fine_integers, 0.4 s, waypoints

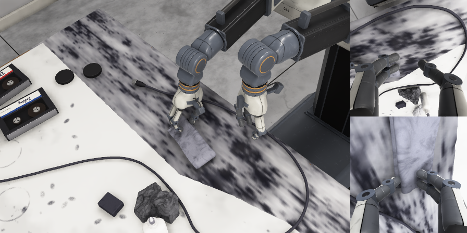R 686 -106 35, 19 -3 -98, 97 -17 19, 29, tips 0 -24 146, 12 22 146, -12 23 146. L 630 106 154, 7 2 -100, 33 94 4, 34, tips 0 26 146, 12 -25 146, -12 -25 147. Camera 1142 540 1056, -34 -53 -78, -75 65 -11
68590,-10623,3460,22923,19267,1878,2933,0,-2381,14550,1152,2243,14633,-1151,2282,14638,63016,10607,15391,5241,30338,441,3431,0,2650,14560,1151,-2480,14645,-1151,-2502,14672

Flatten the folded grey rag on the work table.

68591,-10623,3460,22927,19255,1878,2059,0,-1881,14550,1151,1842,14633,-1152,1882,14638,62977,10672,15434,5033,30394,469,3559,0,2650,14575,1152,-2524,14675,-1152,-2569,14665
